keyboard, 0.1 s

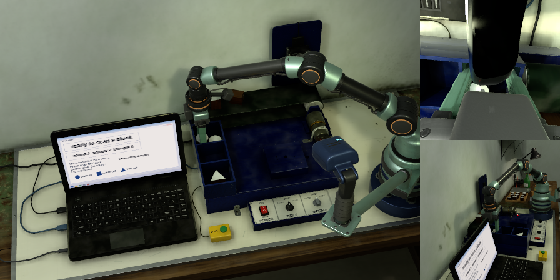R -93 1450 1327, 0 100 0, -17 0 99, 47. Camera 1482, -4 74 67, 100 5 0

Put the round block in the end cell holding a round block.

-
